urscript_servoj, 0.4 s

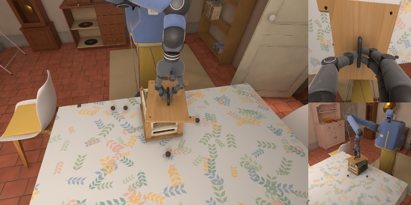R joints 119 25 -116 104 -71 22 -92, 771 -75 282, -1 0 -100, -19 -98 1, 6, tips 0 -16 175, 15 13 178, -15 13 177. Torso joints 669. Base. Camera 1288 -224 785, -67 11 -73, 16 99 0
servoj([2.0820, 0.4293, -2.0275, 1.8182, -1.2362, 0.3758, -1.6009])
rq_move(246)
set_thumb([0.000, -0.016, 0.175])
set_index([0.015, 0.013, 0.178])
set_middle([-0.015, 0.013, 0.177])
set_torso([0.669])
set_base([0.000, 0.000, 0.0000])

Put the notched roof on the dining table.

servoj([2.0861, 0.3611, -2.0433, 1.6896, -1.2393, 0.4248, -1.2828])
rq_move(255)
set_thumb([0.000, 0.010, 0.162])
set_index([0.015, -0.008, 0.168])
set_middle([-0.015, -0.008, 0.168])
set_base([0.000, 0.000, 0.0002])
